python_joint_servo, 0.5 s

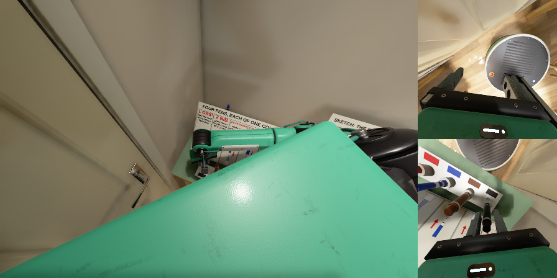R joints 26 35 -67 109 -143 87 74, 397 -140 918, 0 -1 -100, 16 99 -1, 29. L joints -36 24 -19 95 8 -53 25, 130 289 706, 0 0 -100, 0 -100 0, 110. Torso joints 899. Base. Head -26 60. Camera 112 -29 1673, 45 -22 -87, -43 -90 0
right.servo_j([0.460, 0.618, -1.177, 1.909, -2.489, 1.526, 1.290])
right.gripper.move(0.029)
left.servo_j([-0.629, 0.420, -0.339, 1.660, 0.143, -0.929, 0.436])
left.gripper.move(0.110)
torso.move(0.899)
base.move(0.000, 0.000, 0.000)
head.move(-0.450, 1.050)

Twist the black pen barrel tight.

right.servo_j([0.653, 0.665, -1.419, 1.910, -2.391, 1.410, 0.381])
